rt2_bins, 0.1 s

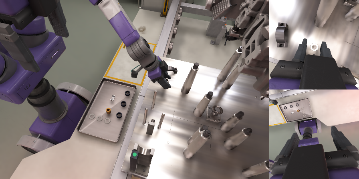R 454 -198 624, 0 0 -100, 0 -100 0, 94. L 701 104 243, 59 13 -80, 21 -98 0, 40. Camera 691 -403 852, -15 56 -81, 96 29 2

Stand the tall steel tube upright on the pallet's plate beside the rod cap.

0 128 128 128 128 128 128 0 128 128 128 128 128 128 132
